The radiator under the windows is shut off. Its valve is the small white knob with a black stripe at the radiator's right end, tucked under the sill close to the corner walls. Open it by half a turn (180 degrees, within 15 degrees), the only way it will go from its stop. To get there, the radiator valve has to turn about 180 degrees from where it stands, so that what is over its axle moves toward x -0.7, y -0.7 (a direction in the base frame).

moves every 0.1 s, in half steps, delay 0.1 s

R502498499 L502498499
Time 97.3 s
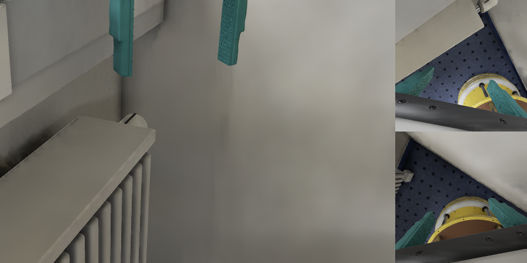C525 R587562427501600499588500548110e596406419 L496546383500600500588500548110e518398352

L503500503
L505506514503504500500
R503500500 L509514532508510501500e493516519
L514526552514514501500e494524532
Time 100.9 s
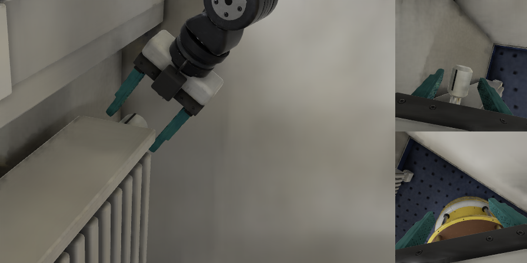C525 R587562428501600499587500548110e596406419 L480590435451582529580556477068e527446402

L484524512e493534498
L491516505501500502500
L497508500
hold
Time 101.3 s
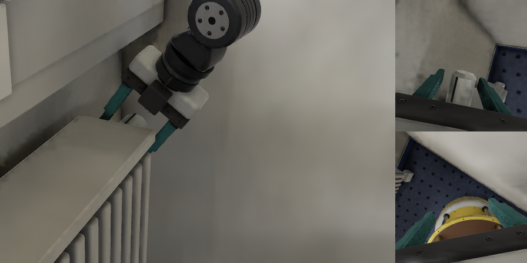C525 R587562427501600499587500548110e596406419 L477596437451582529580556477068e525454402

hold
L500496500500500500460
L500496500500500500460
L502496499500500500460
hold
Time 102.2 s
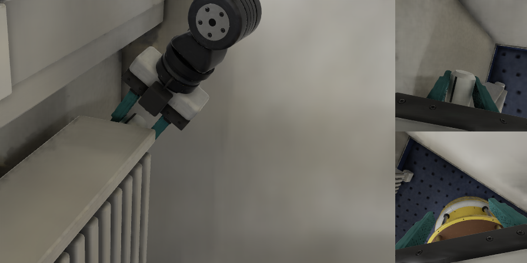C525 R587562428501600499587500548110e596406419 L477596437451582529580556477042e525454402

L500498500500500500490
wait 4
L497494503502500511500
L494492502507500523500
L493492504509500532500
L493490504510500536500
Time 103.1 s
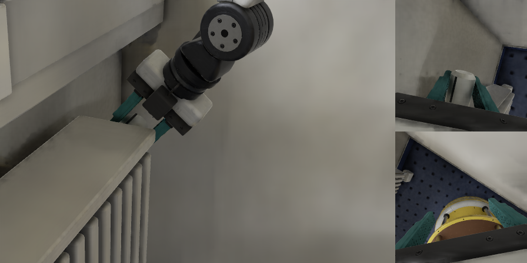C525 R587562428501600499587499548110e596406419 L476595437442575532573565479041e528456404

L493490504510500536500
L493490504510500536500
L494488502510500536500e529566512
L494488502510500536500
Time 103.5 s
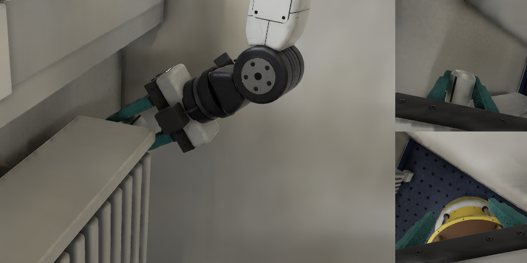C525 R587562427501600499587499548110e596406419 L475594438424553537552584485041e535468409

L494488502510500536500
L494488502512500538500
L494488502512500538500
L496488501510500536500
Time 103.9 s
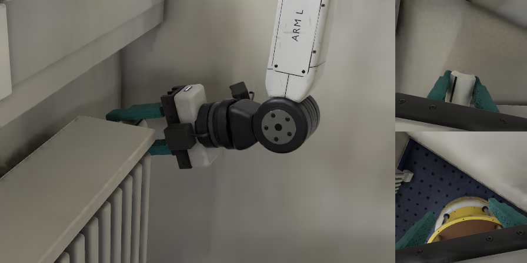C525 R587562428501600499587500548110e596406419 L474592438412527540526596492041e542483411

L497488503510500536500
L497488503509502535500
L497490503508502527500
L498492501507502520518
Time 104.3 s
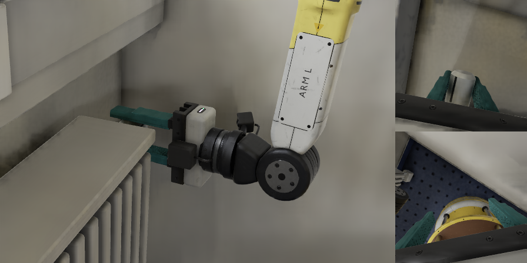C525 R587562428501600499587500548110e596406419 L474590438409500541500600500041e548501407

L498494501504502510500
hold
L498496501500500500500
hold
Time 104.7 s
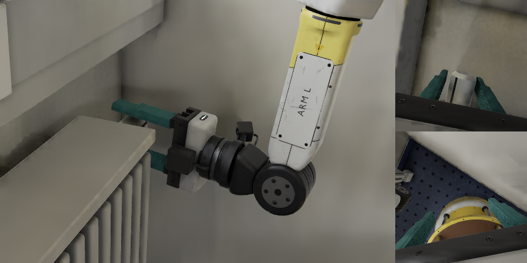C525 R587562428501600499587500548110e596406419 L474589439409493541493600502060e550507405

hold
L502500499499500498500
L500504500495500486500
L500508500492500470500
L500506500490500464500
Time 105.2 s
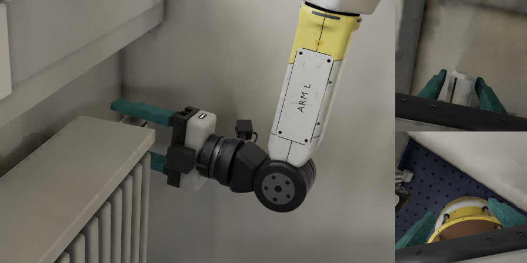C525 R587562428501600499587500548110e596406419 L473590438409498541498600500059e549504406

L502508499488500462500
L503508497488500462500
L504508499490500461500
L504506499490500461500
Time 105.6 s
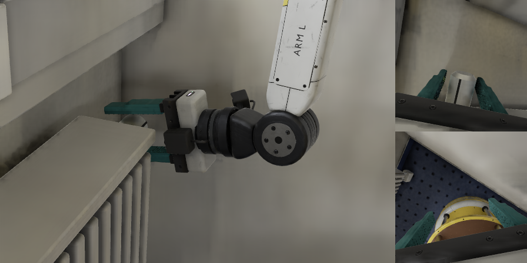C525 R587562428501600499587500548110e596406419 L473592438412527540526596492059e544486411

L506506498488500462500e461428492
L506508498488500462500
L507508499488500462500
L507506499490500464500
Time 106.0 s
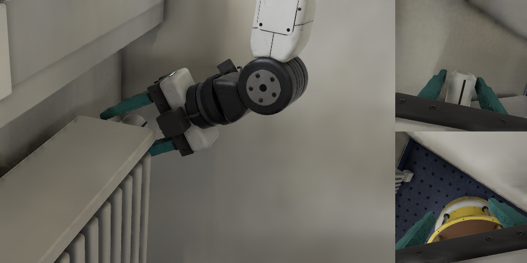C525 R587562428501600499587500548110e596406419 L475594438426557536555582484059e534466409

L507504496490500464500
L507504496490500461500
L509502498490500464500
L505500496494502478500
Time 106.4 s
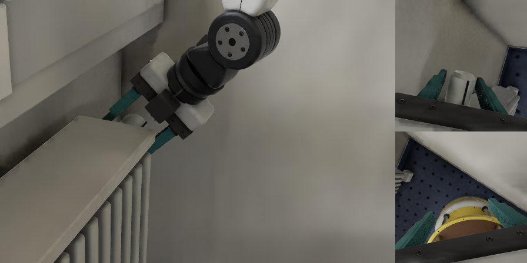C525 R587562428501600499587500548110e596406419 L476595438443576532574564479059e528457405

L502498499498502491500
L500498500499500498500
L501496502500500500460
L503498500500500500460
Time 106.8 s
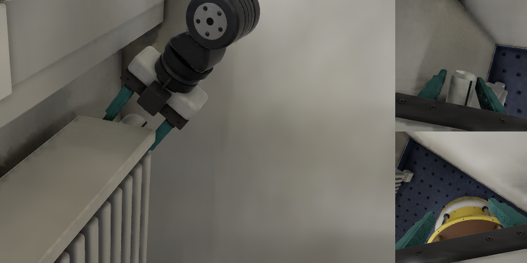C525 R587562427501600499587500548110e596406419 L476596438451582529580556477059e526454402

L502498499501500502460
hold
L499496498500500500460
L499496498500500500490
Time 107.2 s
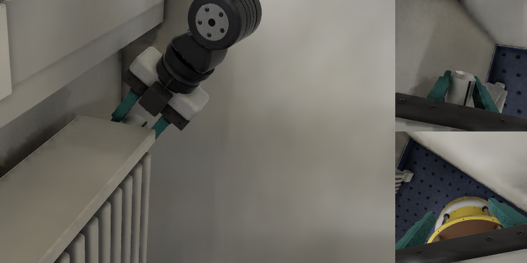C525 R587562428501600499587500548110e596406419 L477596438451582530579556477041e526454402

L499496498500500503490
L497496500503500513490
L494494500506500522500
L493492501509500529500
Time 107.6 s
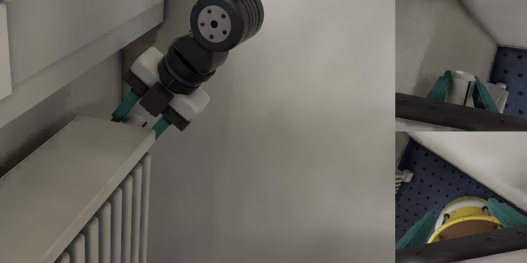C525 R587562427501600499587499548110e596406419 L477596438448580530577559477042e527455403

L493490501509500535500e527548522
L493490501510500536500e528556520
L493490501510500536500
L493490501510500536500
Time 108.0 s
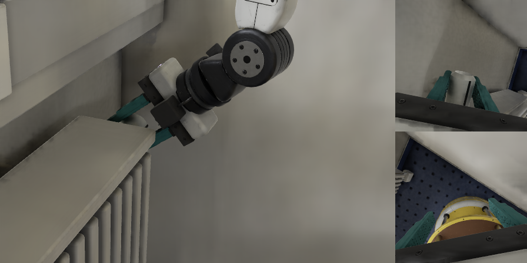C525 R587562428501600499587499548110e596406419 L475594438430562535560578483042e533465408

L493488501510500536500
L494488500510500536500
L496490501510500536500
L496490501510500536500
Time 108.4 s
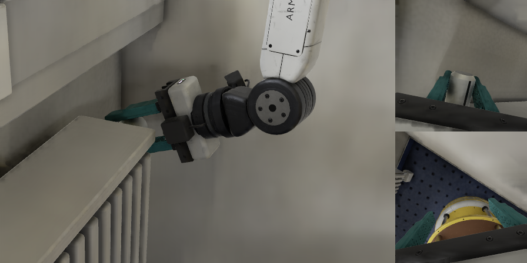C525 R587562428501600499587500548110e596406419 L474592438416537539536593490041e541479411

L496490501510500536500
L496490501509500535500
L497490500511500533500
L497490500508502527500
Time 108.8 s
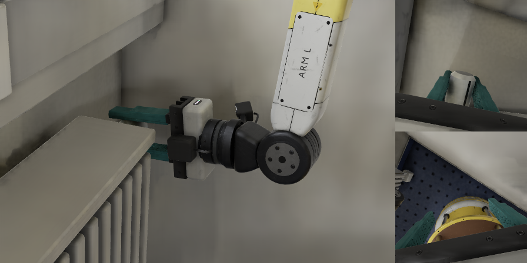C525 R587562428501600499587500548110e596406419 L474590438409509541509600497041e548497409

L499494498506502519500
L499496498504500510500
hold
hold
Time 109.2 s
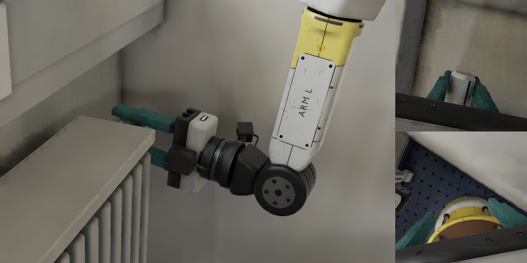C525 R587562428501600499587500548110e596406419 L474589438409492541493600502041e551508405

L502498499500500500500
hold
hold
hold
L502498499500500500518
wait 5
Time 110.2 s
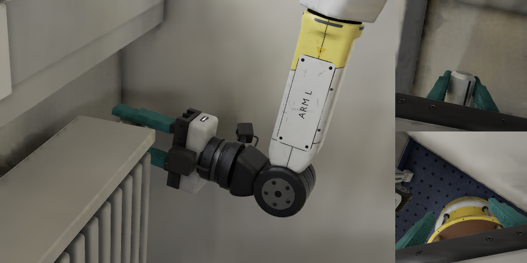C525 R587562428501600499587500548110e596406419 L474589438409492541492600502051e551508405

hold
L500502500495500486500
L497506500492500470500
L500506500490500464500
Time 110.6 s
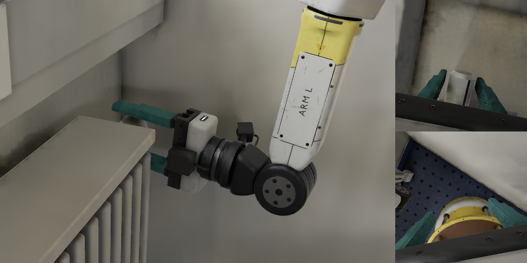C525 R587562428501600499587500548110e596406419 L474590438409497541497600501059e550505406

L502508499488500462500
L503508497488500462500
L503508497488500462500
L504506499488500462500
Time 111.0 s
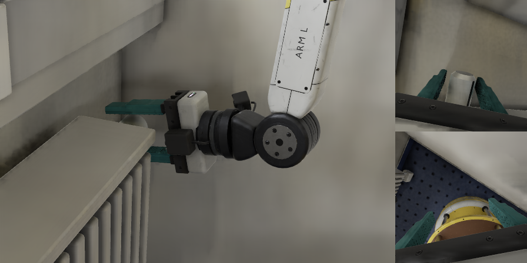C525 R587562428501600499587500548110e596406419 L474592438412526541525597493059e545487411

L506506498491500463500
L506508498491500463500
L504506499488500462500
L506504498488500462500
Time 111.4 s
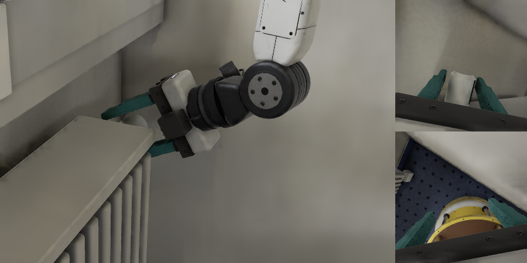C525 R587562428501600499587500548110e596406419 L475594438424552538551585486059e538471411

L507504496488500462500e458444473
L507504496488500462500
L506504498490500464500
L507502499493500474500
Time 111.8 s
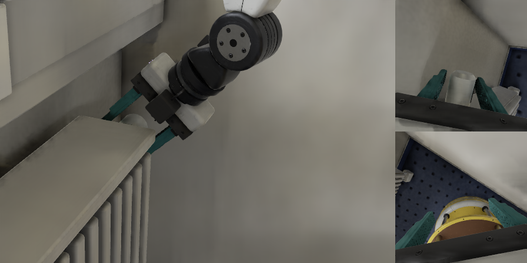C525 R587562428501600499587500548110e596406419 L476595438442575532572566479059e529458405

hold
hold
L499496498500500500460
L499496498500500500460
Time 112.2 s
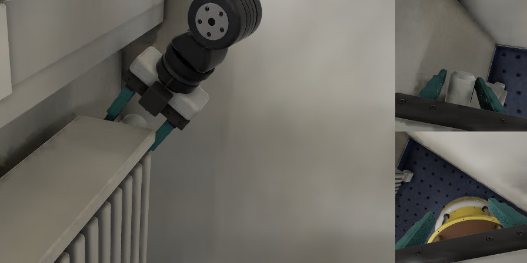C525 R587562428501600499587500548110e596406419 L477596438451582529579556477059e526454403

L502498499500500500460
L502498499500500500460
L500496500501500502490
L500496500501500502490
